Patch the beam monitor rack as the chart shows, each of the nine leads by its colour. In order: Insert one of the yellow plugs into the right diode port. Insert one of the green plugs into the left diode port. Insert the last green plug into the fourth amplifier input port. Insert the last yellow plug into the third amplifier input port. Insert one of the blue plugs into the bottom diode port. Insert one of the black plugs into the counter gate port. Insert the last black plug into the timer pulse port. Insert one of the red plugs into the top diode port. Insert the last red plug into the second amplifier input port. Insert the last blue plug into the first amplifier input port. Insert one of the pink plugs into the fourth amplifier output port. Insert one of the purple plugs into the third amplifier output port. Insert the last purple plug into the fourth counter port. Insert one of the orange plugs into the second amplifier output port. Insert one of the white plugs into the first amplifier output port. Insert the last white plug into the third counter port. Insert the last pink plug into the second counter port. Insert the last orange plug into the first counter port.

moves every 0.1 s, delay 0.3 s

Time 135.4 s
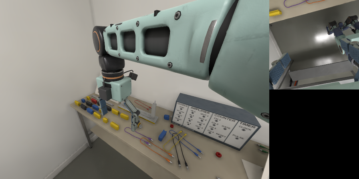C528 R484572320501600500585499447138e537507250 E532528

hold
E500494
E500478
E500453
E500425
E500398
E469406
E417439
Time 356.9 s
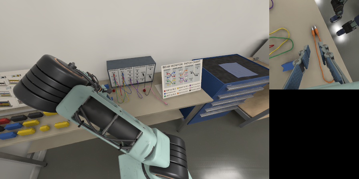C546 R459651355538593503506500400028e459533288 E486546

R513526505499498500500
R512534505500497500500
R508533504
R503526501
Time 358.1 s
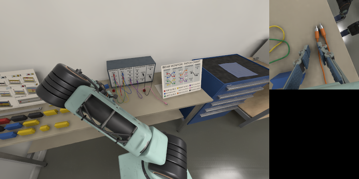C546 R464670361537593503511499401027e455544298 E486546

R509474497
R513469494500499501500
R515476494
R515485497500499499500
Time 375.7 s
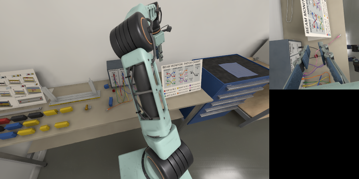C546 R545582414535593512534500406028e499522319 E486546

hold
hold
hold
B501498500
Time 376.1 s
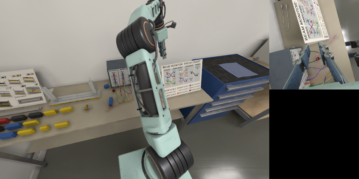C546 R549579414536593508523500403028e502525324 E486546

B502495500
B503491500
B504488500
B505485500
B507482500
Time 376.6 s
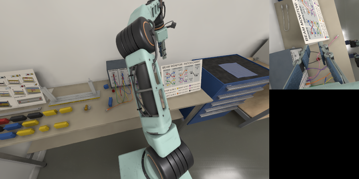C546 R549579414537593509523500403028e502525324 E486546

B508479500
B509476500
B510473500
B511470500
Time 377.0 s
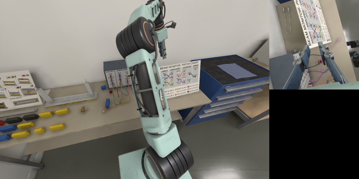C546 R549579414537593509523500403028e502525324 E486546

B512468500
B513466500
B513465500
B513464500
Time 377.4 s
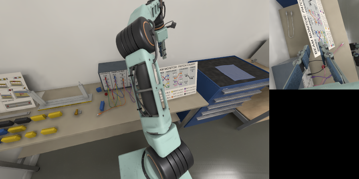C546 R549579414537593509523500403028e500525323 E486546

B514463500
B514461500
B515461500
R501500500 B514462500
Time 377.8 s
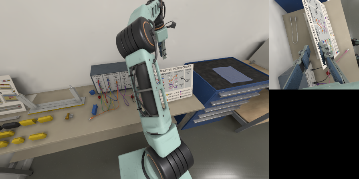C546 R549579414537593509523500403028e502525324 E486546

B514461500
B514461500
B514463500
B514463500
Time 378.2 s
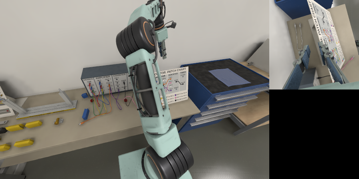C546 R549579414537593509523500403028e500525323 E486546

B513465500
B513467500
B512468500
B511471500
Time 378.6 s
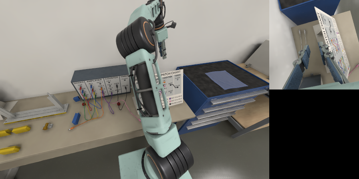C546 R549579414537593508523500403028e502525324 E486546

B510473500
B509476500
B507479500
B506483500
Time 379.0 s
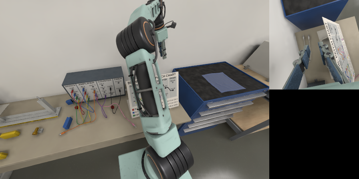C546 R549579414537593508523500403028e500525323 E486546

B505485500
B505488500
B503492500
B502496500
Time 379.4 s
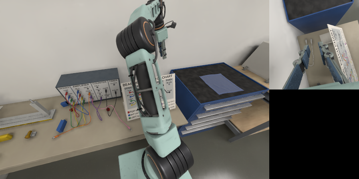C546 R549579414537593508523500403028e501525323 E486546

hold
hold
hold
hold
